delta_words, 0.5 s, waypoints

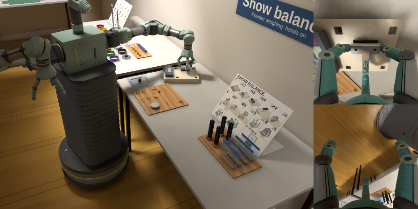R -503 724 1120, 0 100 0, 77 0 64, 142, tips 0 -82 147, 71 41 147, -71 41 147. L 245 954 1864, 0 100 -2, 85 1 53, 67, tips 0 45 146, 39 -24 147, -29 -17 146. Base. Camera 1029, 1 58 82, 100 -2 0

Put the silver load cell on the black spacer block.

R right 0 tipaway 0 L left 1 down 12 near 1 tipaway 0 close 15t500490498i489510498m502501499 B500500500
